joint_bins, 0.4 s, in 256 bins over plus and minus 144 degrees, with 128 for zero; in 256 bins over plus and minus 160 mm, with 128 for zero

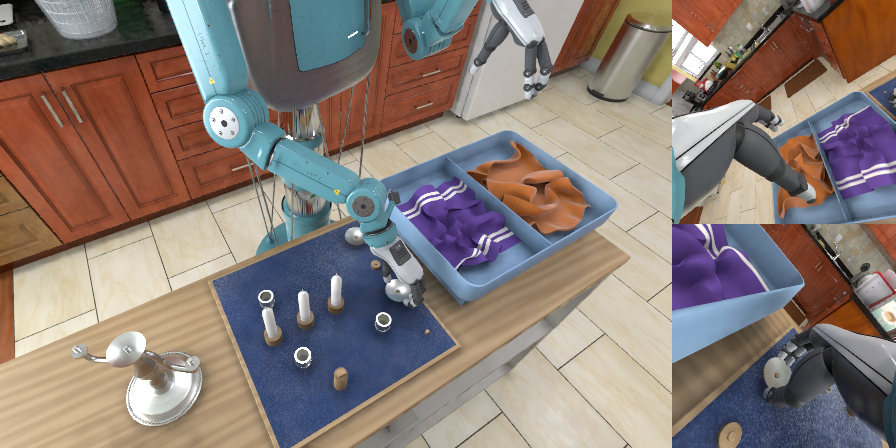R joints 22 9 -32 62 -4 -43 38, 507 -169 35, 0 0 -100, 100 -5 0, 47, tips 15 15 124, 24 77 125, 6 77 125. L joints 30 1 -21 123 -3 -114 20, 448 126 372, 0 0 -100, -100 0 0, 96, tips 15 12 123, 21 -106 124, 4 -106 125. Torso joints 480. Base. Camera 702 -559 713, -46 46 -75, 69 72 2

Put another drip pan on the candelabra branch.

126 131 129 142 130 116 126 86 128 128 128 128 128 128 128 128 128 128 128 128 128 128 128 128 255 128 128 128 128 128 128 128 128 128 128 128 128 128
